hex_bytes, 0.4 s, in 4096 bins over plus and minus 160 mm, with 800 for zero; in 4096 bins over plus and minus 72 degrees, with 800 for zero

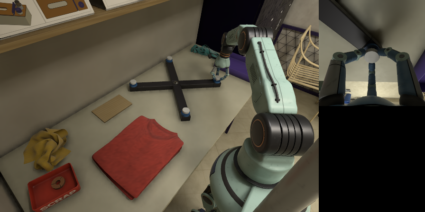R 407 692 995, -1 100 0, 93 1 36, 34, tips 0 -25 146, 22 12 146, -22 13 146. Base. Camera 761, 2 70 71, 100 -4 0

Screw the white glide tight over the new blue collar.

8018048047FE7FDD52DCF8008008007F3806803800800800800800800
